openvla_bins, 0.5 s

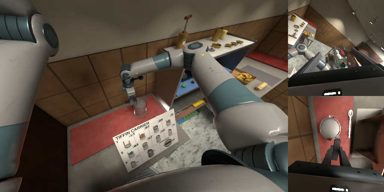R -95 42 716, 0 67 74, 33 70 -63, 24. L 10 -285 9, 97 15 20, 21 -7 -98, 128. Head -15 48. Camera 807, 0 -67 -74

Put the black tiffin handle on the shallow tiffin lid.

162 105 159 128 128 128 36 129 128 128 128 128 128 255 128 128
